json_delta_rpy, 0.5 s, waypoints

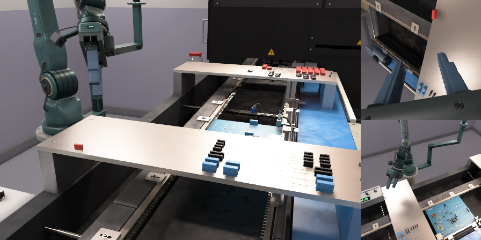R 274 -214 1132, 34 -56 -76, -35 67 -65, 46. Camera 671 -797 1310, -31 88 -35, 94 33 0

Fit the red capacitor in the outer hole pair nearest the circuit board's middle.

{"arm": {"position": {"x": -11.9, "y": -30.6, "z": -39.8}, "rotation": {"roll": -3.2, "pitch": 48.6, "yaw": 36.5}}}
